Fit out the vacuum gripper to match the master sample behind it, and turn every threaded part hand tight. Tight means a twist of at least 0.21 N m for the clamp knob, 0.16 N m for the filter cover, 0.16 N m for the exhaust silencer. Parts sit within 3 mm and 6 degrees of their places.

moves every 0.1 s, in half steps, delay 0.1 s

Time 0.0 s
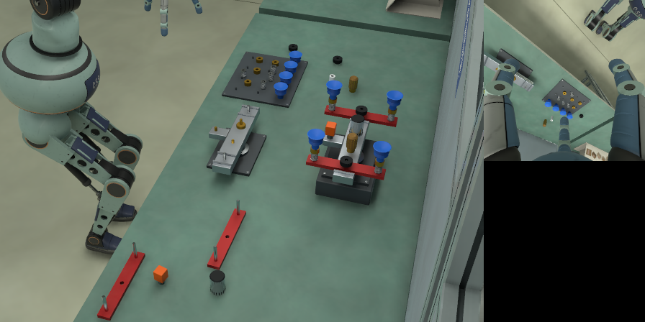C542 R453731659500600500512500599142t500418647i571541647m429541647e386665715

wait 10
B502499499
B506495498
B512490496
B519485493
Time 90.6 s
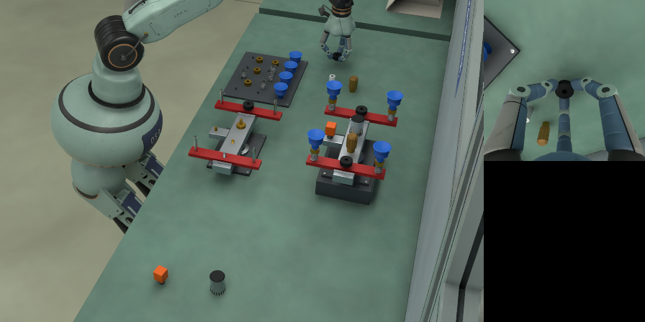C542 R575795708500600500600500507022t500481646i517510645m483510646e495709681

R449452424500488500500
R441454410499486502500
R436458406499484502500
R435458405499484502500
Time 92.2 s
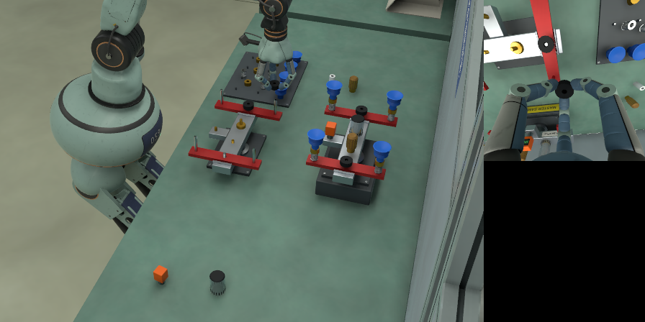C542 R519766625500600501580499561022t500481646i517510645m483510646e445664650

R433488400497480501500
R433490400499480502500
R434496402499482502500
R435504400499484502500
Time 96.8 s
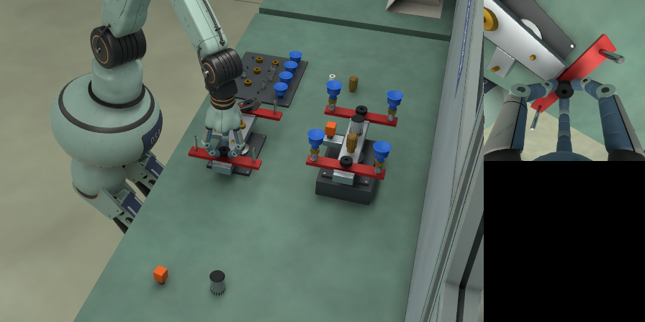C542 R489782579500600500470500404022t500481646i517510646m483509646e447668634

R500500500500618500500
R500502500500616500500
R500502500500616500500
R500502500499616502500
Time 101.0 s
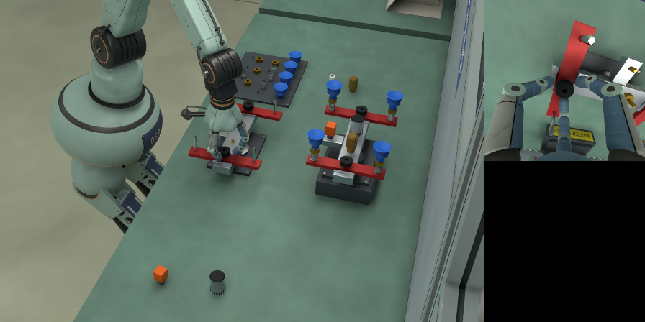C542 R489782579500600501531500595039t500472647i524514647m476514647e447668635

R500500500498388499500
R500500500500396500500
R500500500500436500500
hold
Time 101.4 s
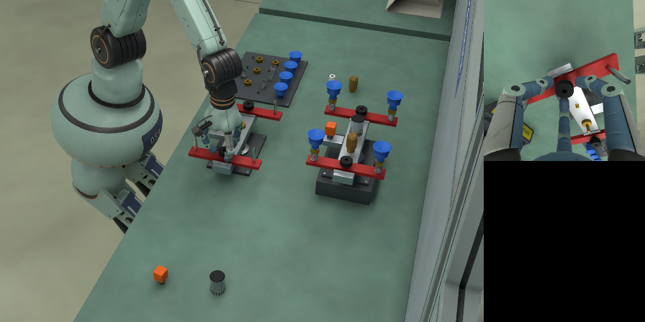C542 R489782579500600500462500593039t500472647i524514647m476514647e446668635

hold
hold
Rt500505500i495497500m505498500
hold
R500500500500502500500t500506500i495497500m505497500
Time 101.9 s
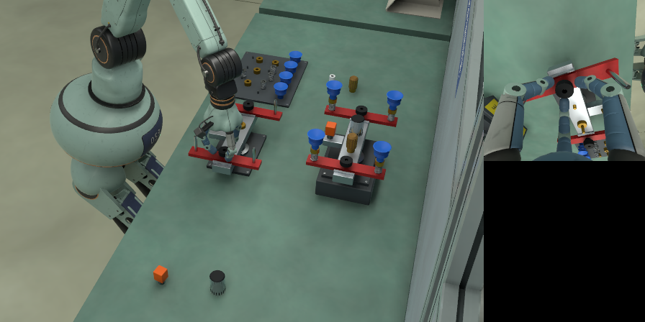C542 R489782579500600500462500592032t500476647i521513647m479512647e446668635

Rt500505500i495497500m505497500
R500500500500504500500t500505500i495497500m505497500
R500500500500508500500t500503500i499499500m501499500
R500500500500516500500t500509496i488493494m512493494
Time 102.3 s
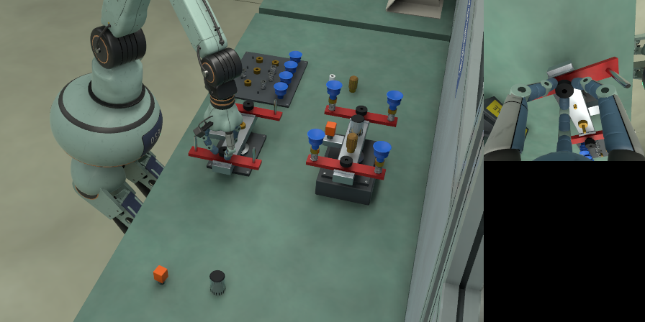C542 R489782579500600500464500593026t500479647i518511648m482511648e446668635

R500500500500528500500t500518490i477487485m523486485
R500500500500562500500t500525486i469483478m530482478
R500500500500598500500t500523487
R500498500500610500500
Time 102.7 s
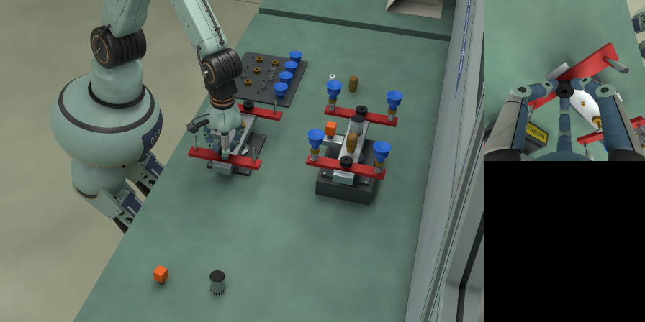C542 R489782579500600500500500600022t500481646i517510646m484511646e446668635

R500498500500612500500m528482480
R500498500500614500500
R500498500500616500500
R500498500500616500500
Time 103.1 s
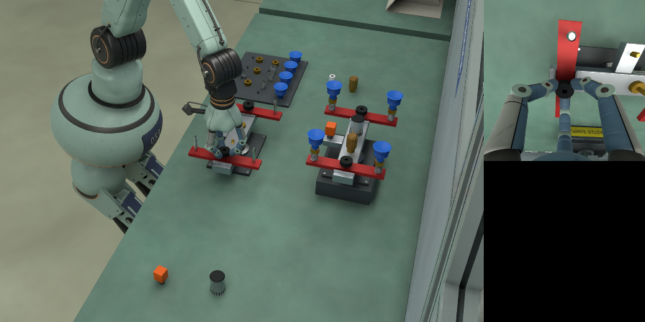C542 R489782579500600500576500565022t500481646i517510646m484510646e446668635

R500498500500616500500
R500498500500616500500
R501500498500612500500
R501500498500612500500
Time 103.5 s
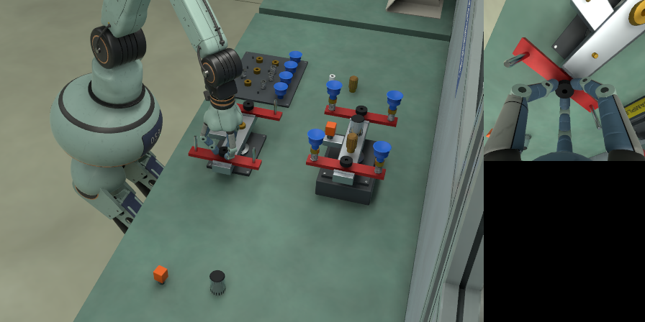C542 R489782579500600500598500483022t500481646i517509646m484510646e446668635

R500498500500614500500
R500498500500614500500i470485479m527482480
R501500498500616500500
R501500498500616500500
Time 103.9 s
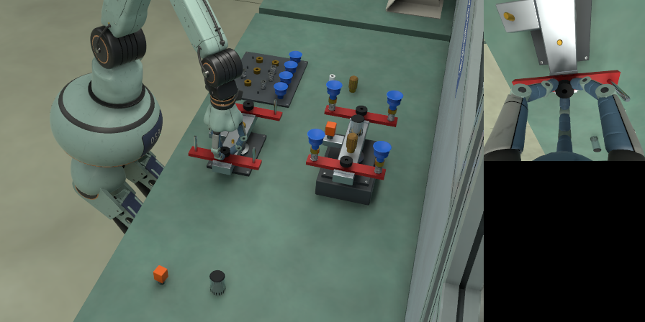C542 R489782579500600500550500413022t500481646i517509646m484510646e447668635

R500498500498614499500
R500498500498614499500
R500500500500616500500
R500498500500614500500
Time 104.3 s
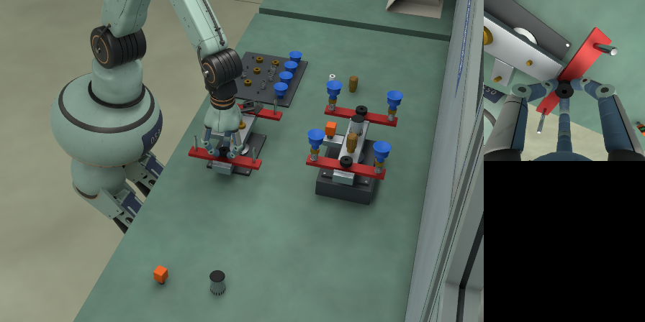C542 R489782579500600500455500410022t500481646i517510646m483510646e447668635

R500498500500614500500
R500500500500616500500
R500500500500616500500
R500498500500614500500
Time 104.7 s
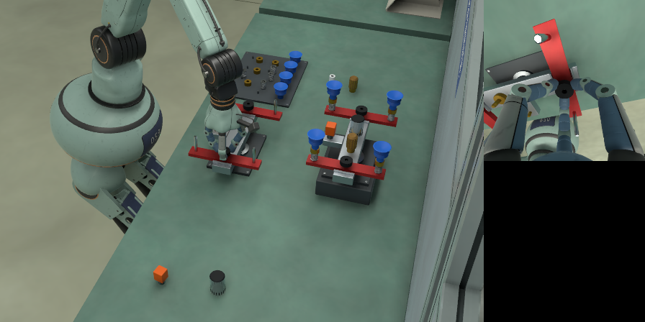C542 R489782579500600500406500466022t500481646i517510646m483510646e447668634

R500498500500614500500
R500500500499614502500
R500498500499608502500
R500498500500566500500
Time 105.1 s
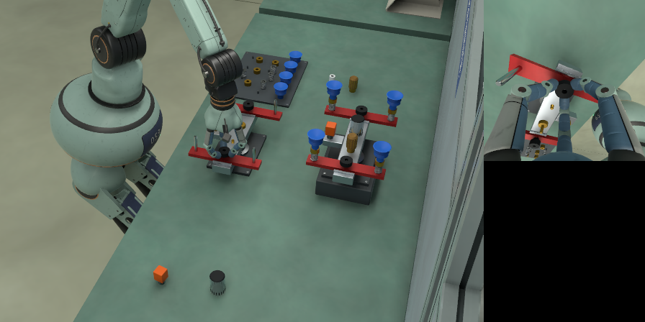C542 R489782579500600500418500558022t500481646i517510646m483510646e447668634

R500500500500522500500
Rt500523487i470486480
R500498500
hold
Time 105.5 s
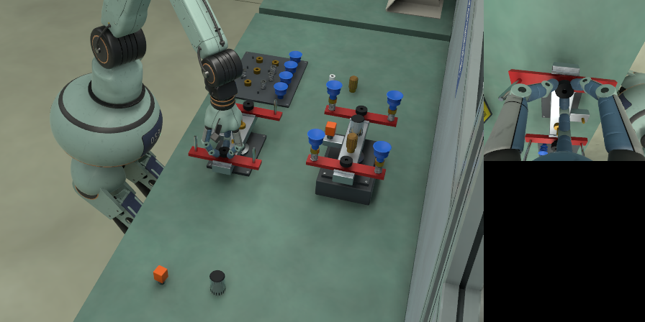C542 R489782579500600500425500566022t500481646i516510646m483510646e447668634

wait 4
Rt500512495i484492492m515490492
R500496500500498500500t500501500i499500500m501500500
R500496500500496500500t500498500i502501500m498501500
R499498502500492500500t500496500i503502500m497502500
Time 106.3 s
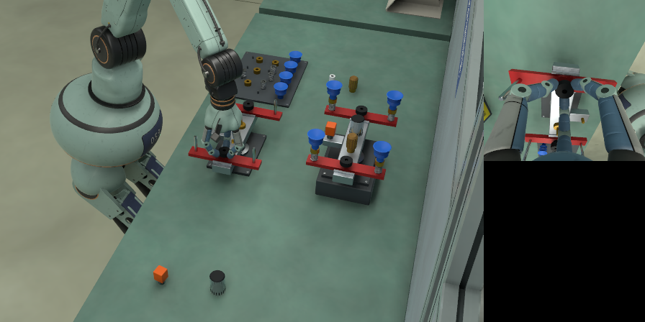C542 R489782579500600500424500565024t500481646i517511647m482510647e447668635

R499500502500472500500t500493499i506503499m495503499
R500500500500450500500t500492500i506503500m495503500
R500500500500422500500t500495500
R500500500500400500500i502501500
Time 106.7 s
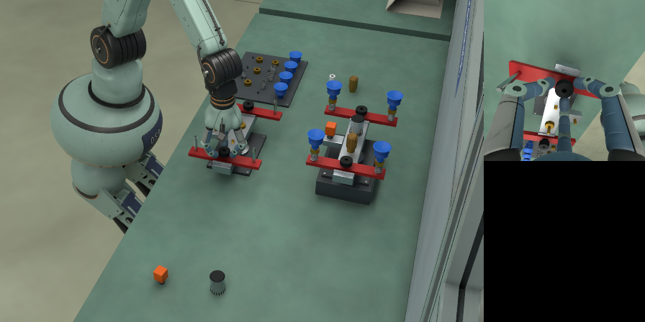C542 R489782579500600500409500540038t500472646i523514646m477513646e447668635

R500500500500390500500i501500500
R500500500500388500500
R500500500500386500500
R500500500500386500500
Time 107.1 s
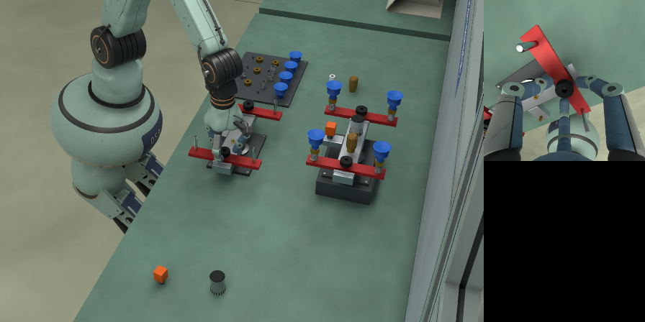C542 R489782579500600500409500460040t500472646i524514646m476514647e447668635

R500500500500388500500
R500500500500388500500
R500500500502388501500
R498500499502390501500
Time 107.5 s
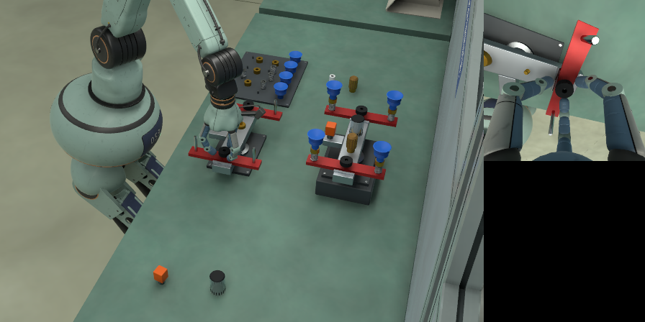C542 R489782579500600499462499408040t500471646i524514646m476514647e446668635

R500500500501386498500
R500500500501388498500
R500500500500386500500
R500500500500388500500
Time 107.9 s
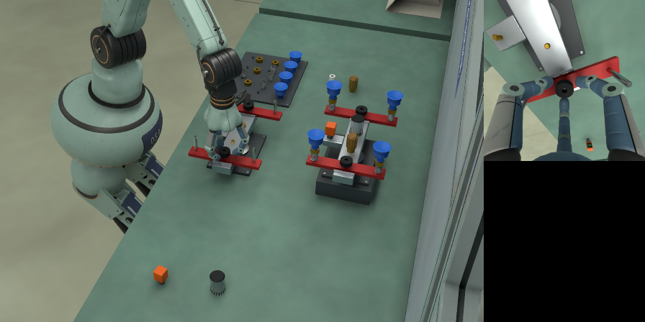C542 R489782579500600500553500416040t500472646i524514646m476514647e446668635

R502500501500386500500
R500500500500388500500
R500500500500390500500
R500500500500388500500
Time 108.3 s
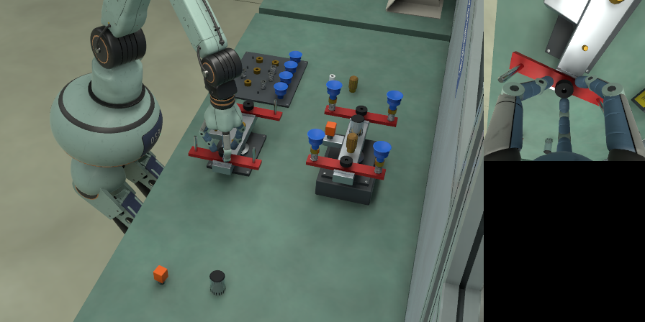C542 R489782579500600500599500486040t500471646i524514646m476514647e446668635

R500500500500388500500
R500500500500388500500
R500500500500388500500
R500500500500388500500
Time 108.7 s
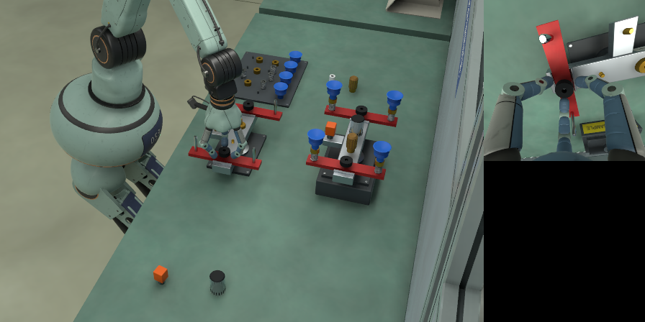C542 R489782579500600501582500557040t500472646i524514646m476514647e446668635

R500500500500390500500
R500500500498388499500
R500500500498388499500
R500500500500394500500
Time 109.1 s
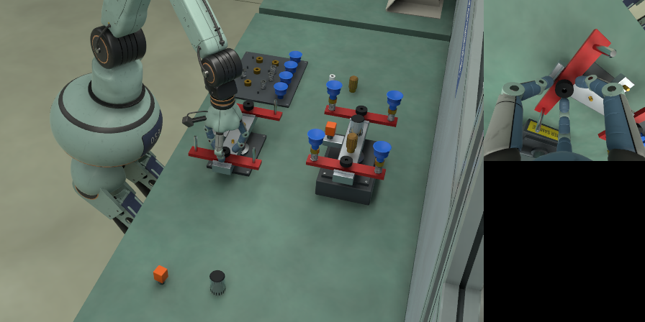C542 R489782579500600500499500600040t500471646i524514646m476514647e446668635

R500500500500436500500
R500500500500478500500
hold
hold
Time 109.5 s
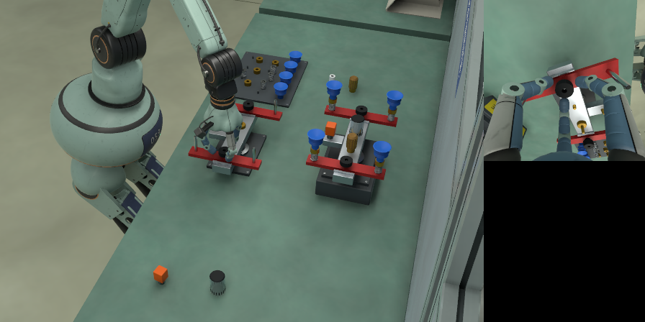C542 R489782579500600500460500592040t500472646i524514646m476514647e446668635

hold
hold
hold
R500502500
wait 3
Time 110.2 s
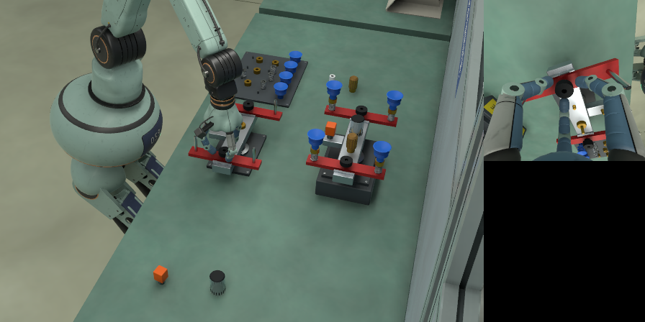C542 R489782579500600500461500592040t500472646i524514646m476514647e447668635

Rt500504500i496498500m504497500
R500500500500502500500
Rt500504500i496498500m505497500
R500500500500502500500t500504500i496497500m505498500
R500500500500504500500t500504500i496497500m505498500
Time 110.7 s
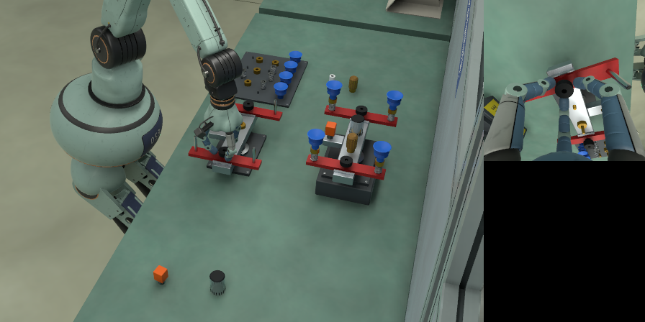C542 R489782579500600500462500592031t500476646i521512646m480511647e447668635

R500500500500506500500t500504500i496497500m505498500
R501500498500514500500t500504500i496498500m501500500
R501500498500530500500t500504498i494497497m507496496
R500500500500564500500t500513494i482490490m518488489
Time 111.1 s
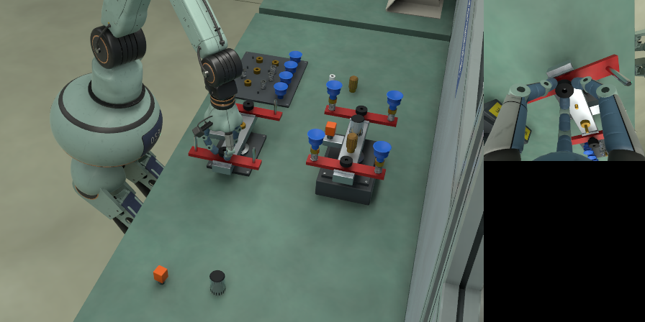C542 R489782579500600500474500597025t500479647i519510647m483511647e447668635

R500500500500596500500t500516492i477488486m523485486
R500500500500610500500t500517492i477488486m523485486
R500500500500614500500t500519490i474487483m525484483
R500500500500614500500t500521488i472486481m527483481
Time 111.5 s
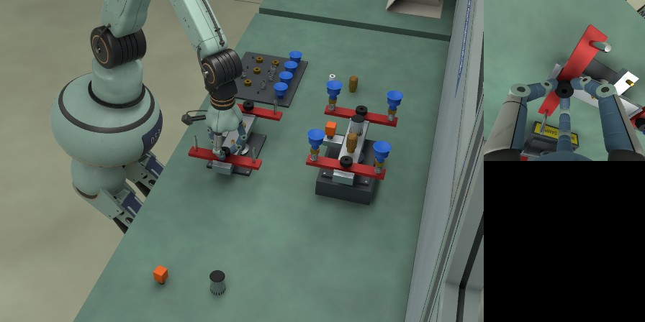C542 R489782579500600500551500586022t500480646i518509646m484510646e447668635

R500500500500616500500t500522488i471485480m528482480
R500498500500614500500
R500498500500612500500
R500500500500614500500
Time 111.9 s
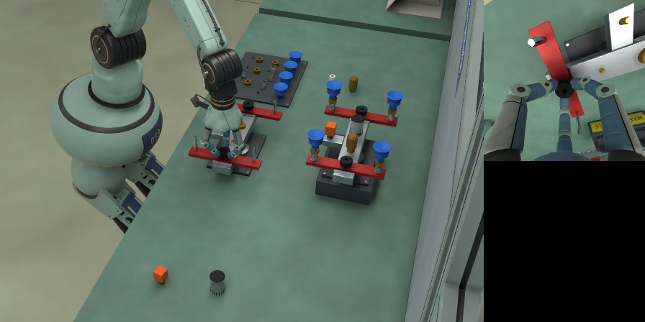C542 R489783579500600500596500526022t500481646i517509646m484510646e447668635

R500498500500614500500
R500498500500616500500
R500498500500616500500
R500498500500612500500i470486480
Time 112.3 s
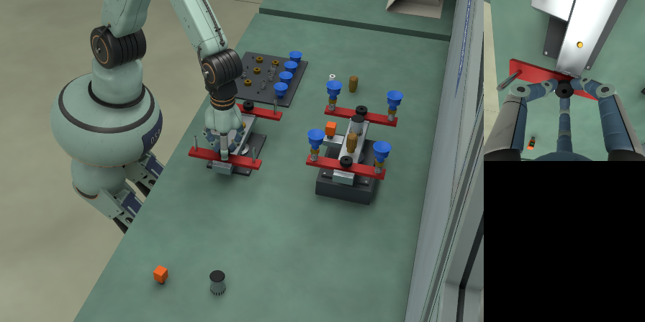C542 R489783579500600500576500435022t500481646i517509646m484510646e447668635

R500498500501614498500
R500498500501614498500
R500498500500614500500
R500498500500616500500
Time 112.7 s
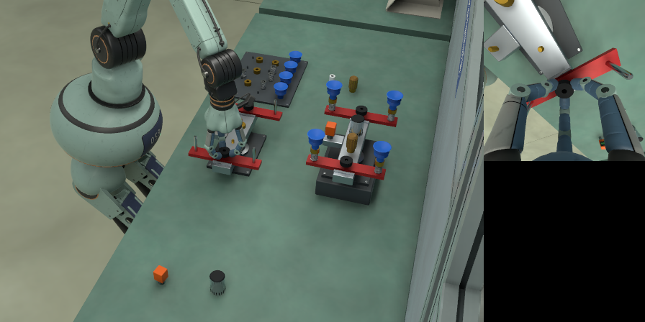C542 R489783579500600500498500400022t500481646i517509646m484510646e447668634

R500498500500614500500
R500498500500616500500
R500498500500614500500
R500498500500614500500
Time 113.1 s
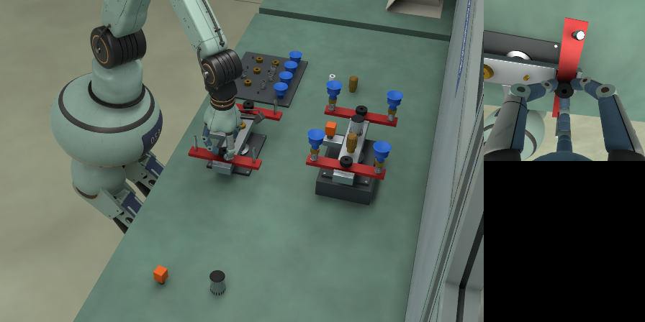C542 R489783579500600500422500437022t500481646i517509646m484510646e447668634

R501498498500614500500
R501498498500616500500
R500498500499616502500
R500498500499612502500
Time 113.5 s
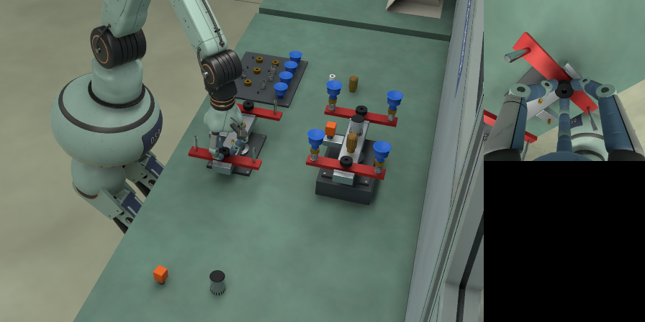C542 R489783579500600500402500520022t500481646i517510646m484510646e447668634

R500498500498606499500
R500498500498566499500
hold
hold
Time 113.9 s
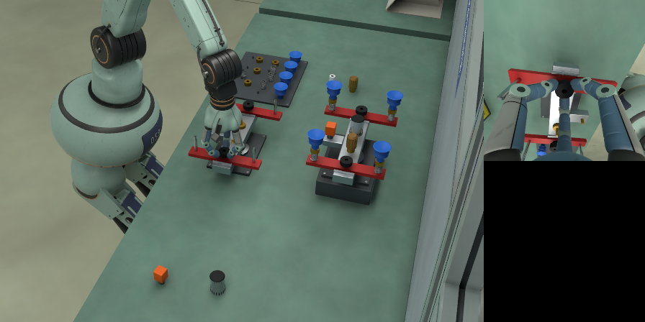C542 R489783579500600500424500565022t500481646i517510646m484510646e447668635

R500498500500500500500t500516492i477489487m522485486
Rt500511495i484493492m516489491
Rt500504499i494497498m506496498
R501498498500498500500t500499500i501500500m499501500
R501500498500496500500t500497500i502501500m498501500
R500500500500490500500t500495499i504502499m496502499
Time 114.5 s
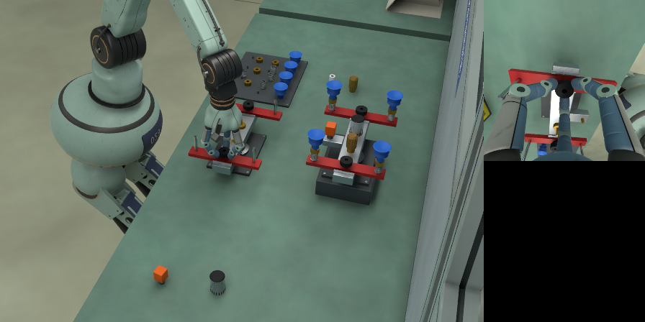C542 R489783579500600500423500564027t500479646i519511647m481511647e447668634

R500500500500472500500t500493500i506503499m494503499
R500500500500450500500t500495501i505503500m494503500
R500500500500422500500m496502500
R500500500500400500500
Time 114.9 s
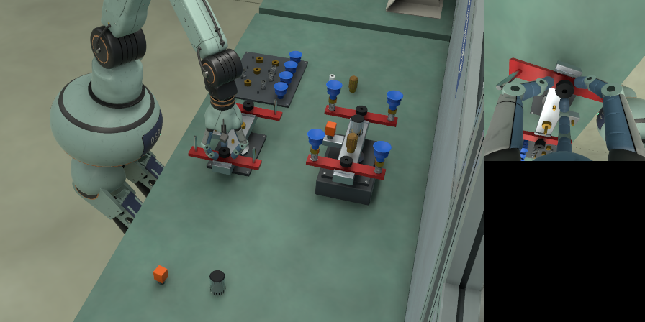C542 R489782579500600500408500540038t500472646i523514646m476514646e447668635

R500502500500390500500
R500502500500388500500
R500500500500390500500
R500498500500390500500
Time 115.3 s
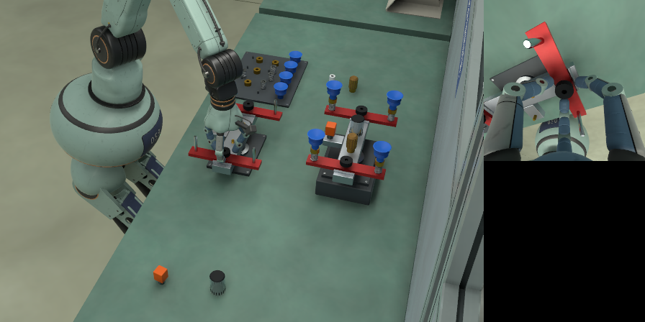C542 R489783579500600500414500449040t500472647i524514646m475514646e447668634

R500500500500388500500
R500500500500388500500
R500500500500390500500
R500500500500388500500
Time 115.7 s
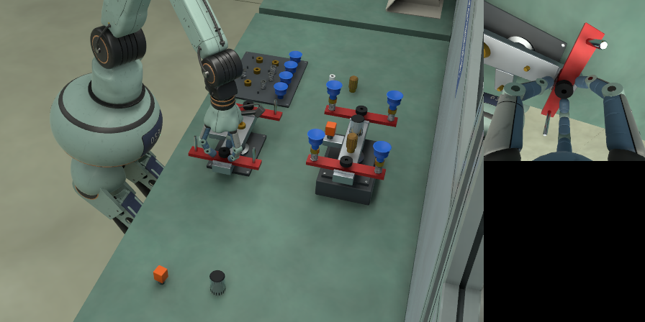C542 R489783579500600500482500402040t500472647i524514646m475514646e447668635

R500500500500388500500
R500500500502386501500
R500500500502388501500
R500500500500390500500
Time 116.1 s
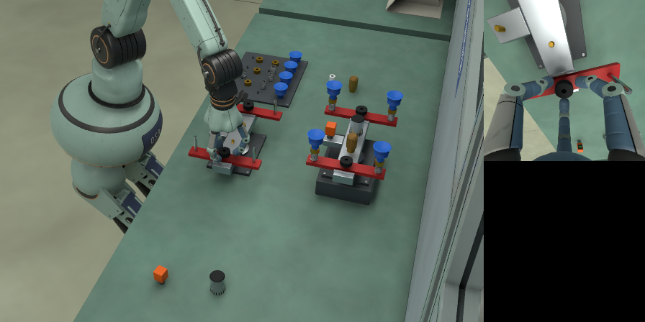C542 R489783579500600500563500422040t500472647i524514646m475514646e447668634

R500500500500388500500
R500500500500388500500
R500500500500388500500
R500500500500388500500
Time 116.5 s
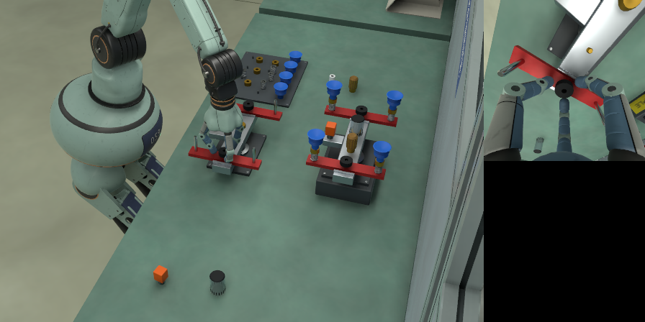C542 R489783579500600500599500486040t500472647i524514646m475514646e447668634

R500500500500386500500
R500500500500388500500
R500500500500388500500
R500500500500388500500
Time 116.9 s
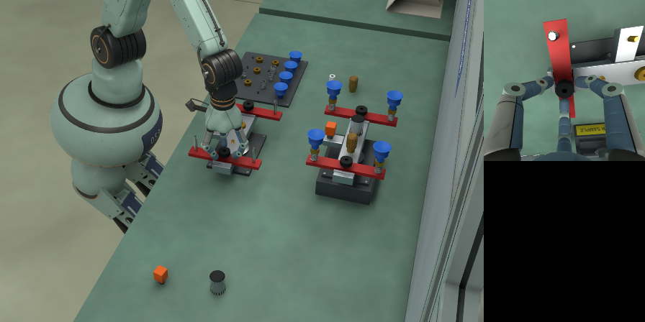C542 R489783579500600500567500574040t500472647i524514646m475514646e447668634

R500500500500390500500
R500500500500386500500
R500500500500388500500
R500500500500398500500
